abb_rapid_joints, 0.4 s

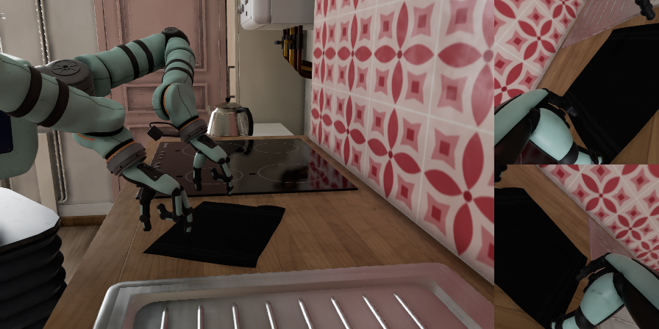R joints 118 11 -99 88 -134 68 -104, 455 176 41, 3 1 -100, 93 37 4, 41, tips 12 3 104, 13 76 105, 5 37 62. L joints 72 111 -81 142 68 -65 101, 383 366 42, -2 1 -100, -97 -26 1, 40, tips 13 -4 104, 13 -76 105, 5 -36 62. Torso joints 234. Camera 955 -233 323, -60 75 -27, 78 62 0
T_ROB_R: MoveAbsJ [117.9,11.4,-99.4,88.4,-133.7,67.9,-103.6], vmax, fine, tool0;
T_ROB_R: g_MoveTo 40.8;
T_ROB_R: Set_thumb [12.4,2.9,104.4];
T_ROB_R: Set_index [12.7,75.8,104.9];
T_ROB_R: Set_middle [5.3,36.8,62.2];
T_ROB_L: MoveAbsJ [72.2,111.4,-80.6,142.2,67.5,-65.4,100.7], vmax, fine, tool0;
T_ROB_L: g_MoveTo 39.7;
T_ROB_L: Set_thumb [13.0,-3.6,104.3];
T_ROB_L: Set_index [12.8,-75.6,105.4];
T_ROB_L: Set_middle [5.3,-36.3,62.2];
Set_torso [234.1];

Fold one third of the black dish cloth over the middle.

T_ROB_R: MoveAbsJ [117.5,11.3,-99.4,88.3,-132.9,68.1,-103.8], vmax, fine, tool0;
T_ROB_R: g_MoveTo 41.1;
T_ROB_R: Set_thumb [12.7,2.6,104.3];
T_ROB_R: Set_index [12.7,76.0,104.9];
T_ROB_R: Set_middle [5.3,36.7,61.9];
T_ROB_L: MoveAbsJ [71.1,110.0,-80.9,144.3,64.1,-70.8,112.3], vmax, fine, tool0;
T_ROB_L: g_MoveTo 40.0;
T_ROB_L: Set_thumb [13.2,-3.4,104.3];
T_ROB_L: Set_index [12.9,-75.8,105.4];
T_ROB_L: Set_middle [5.2,-36.5,61.9];
